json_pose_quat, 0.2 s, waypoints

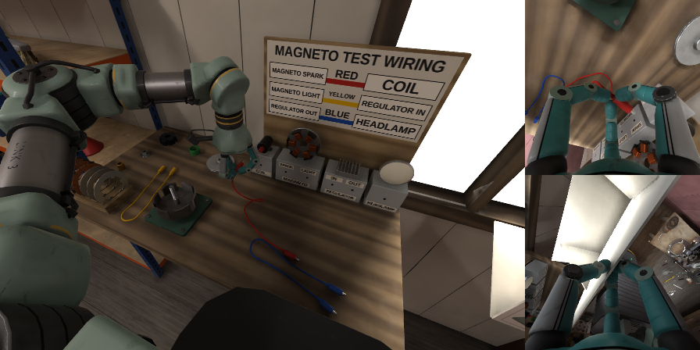R 389 -524 322, 0 0 -100, -100 2 0, 0, tips 0 -11 146, 4 2 146, -5 2 145. L 484 268 117, 2 0 -100, 51 86 1, 10, tips 0 13 132, 11 -6 131, -10 -8 132. Base. Head 23 42. Camera 102 31 507, 69 29 -67, 38 -92 0
{"right": {"position": [0.389, -0.524, 0.322], "rotation": [0.001, 0.700, -0.714, -0.002], "gripper": 0.000, "thumb": [0.000, -0.011, 0.146], "index": [0.004, 0.002, 0.146], "middle": [-0.005, 0.002, 0.145]}, "left": {"position": [0.484, 0.268, 0.117], "rotation": [0.008, 0.263, 0.965, 0.002], "gripper": 0.010, "thumb": [0.000, 0.013, 0.132], "index": [0.011, -0.006, 0.131], "middle": [-0.010, -0.008, 0.132]}, "base": [0.000, 0.000, 0.000], "head": [0.395, 0.728]}

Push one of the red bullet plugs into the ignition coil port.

{"right": {"position": [0.389, -0.524, 0.323], "rotation": [0.000, 0.702, -0.712, 0.001], "gripper": 0.033, "thumb": [0.000, 0.015, 0.129], "index": [-0.027, -0.016, 0.116], "middle": [0.025, -0.015, 0.116]}, "left": {"position": [0.532, 0.256, 0.037], "rotation": [0.000, 0.258, 0.966, -0.002], "gripper": 0.005, "thumb": [0.000, 0.010, 0.131], "middle": [-0.008, -0.004, 0.130]}, "base": [0.001, 0.000, 0.001], "head": [0.393, 0.727]}
